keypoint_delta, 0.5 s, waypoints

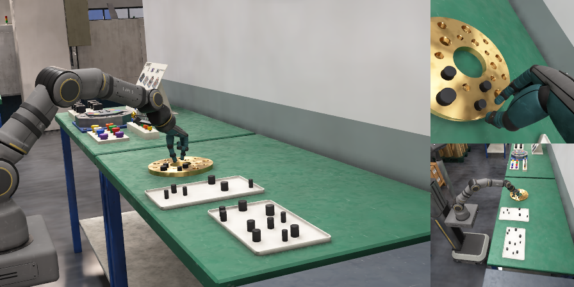R -132 382 1676, 0 100 0, 71 0 71, 8, tips 13 23 105, 13 51 106, 6 37 54. Base. Camera 441, -1 20 98, 100 5 0

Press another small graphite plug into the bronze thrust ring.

R498486321493500498507500500t500496500i499507500m500499508 B500500500
